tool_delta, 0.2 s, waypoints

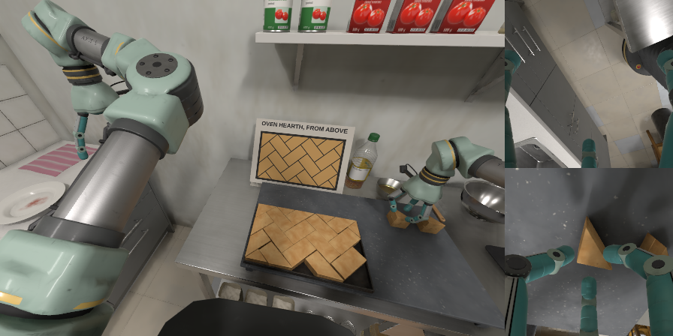R 513 501 384, 0 100 0, 88 0 -47, 36, tips 0 -26 146, 23 13 147, -23 13 147. L -364 251 429, 0 100 0, 99 0 -14, 142, tips 0 82 147, 71 -41 147, -71 -41 147. Base. Camera 631, 0 63 78, 100 0 0

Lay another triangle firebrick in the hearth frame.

R500499504500500500499i500500499m500500499 L500499500500500500500 B500500499
